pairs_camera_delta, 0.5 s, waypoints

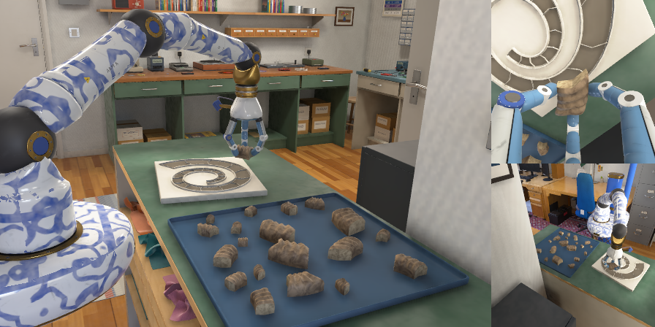R 0 -39 1223, -1 95 32, 84 -16 52, 42, tips 0 -32 146, 26 14 146, -22 12 146. Base. Camera 441, 2 -95 -32

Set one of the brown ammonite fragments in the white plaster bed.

position x=-17 y=-10 z=+35 rotation rx=+0.0 ry=+19.7 rz=+6.8 grip=-15 thumb thumb_x=+0 thumb_y=+11 thumb_z=-3 index index_x=-11 index_y=-10 index_z=-5 middle middle_x=+5 middle_y=-4 middle_z=-2 | base forward=+0 left=+0 turn_left=+0.0
